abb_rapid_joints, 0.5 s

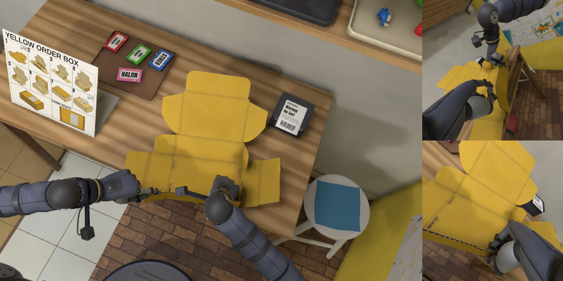R joints 44 29 -62 115 28 -94 63, 475 -74 842, -14 -1 -99, 99 5 -14, 0, tips 13 29 123, 20 39 121, 3 44 124, -12 48 121, -27 49 109. L joints 15 62 -37 142 43 -53 20, 374 136 892, 14 -14 -98, -68 70 -20, 0, tips 32 -78 95, 29 -110 121, 5 -41 64, -10 -37 58, -22 -37 55. Torso joints 676. Base. Camera 223 -83 1812, 40 9 -91, 38 -92 8
T_ROB_R: MoveAbsJ [44.3,28.9,-61.6,114.7,27.7,-94.4,62.6], vmax, fine, tool0;
T_ROB_R: g_MoveTo 0.0;
T_ROB_R: Set_thumb [12.8,29.1,122.9];
T_ROB_R: Set_index [20.1,39.3,121.2];
T_ROB_R: Set_middle [3.4,44.2,123.8];
T_ROB_R: Set_ring [-11.7,47.8,120.8];
T_ROB_R: Set_little [-27.4,49.2,109.3];
T_ROB_L: MoveAbsJ [14.7,62.2,-36.9,141.7,43.3,-52.7,19.5], vmax, fine, tool0;
T_ROB_L: g_MoveTo 0.0;
T_ROB_L: Set_thumb [32.3,-78.3,94.7];
T_ROB_L: Set_index [28.8,-110.0,121.2];
T_ROB_L: Set_middle [5.0,-40.7,63.9];
T_ROB_L: Set_ring [-9.7,-37.4,58.4];
T_ROB_L: Set_little [-22.0,-37.2,54.5];
Set_torso [676.1];
Set_base [0.0,0.0,0.0];

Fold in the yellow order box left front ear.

T_ROB_R: MoveAbsJ [43.9,28.7,-62.6,113.6,26.9,-93.1,63.4], vmax, fine, tool0;
T_ROB_R: Set_thumb [19.7,64.5,107.2];
T_ROB_R: Set_index [18.3,26.7,113.7];
T_ROB_R: Set_middle [5.4,36.7,119.2];
T_ROB_R: Set_ring [-11.3,45.5,119.8];
T_ROB_R: Set_little [-27.1,47.6,108.6];
T_ROB_L: MoveAbsJ [17.0,52.0,-44.2,136.2,38.0,-57.2,16.0], vmax, fine, tool0;
T_ROB_L: Set_thumb [33.2,-77.9,94.5];
T_ROB_L: Set_index [29.2,-110.0,121.4];
T_ROB_L: Set_middle [4.9,-40.7,63.9];
T_ROB_L: Set_ring [-9.8,-37.5,58.4];
T_ROB_L: Set_little [-21.8,-37.3,54.4];
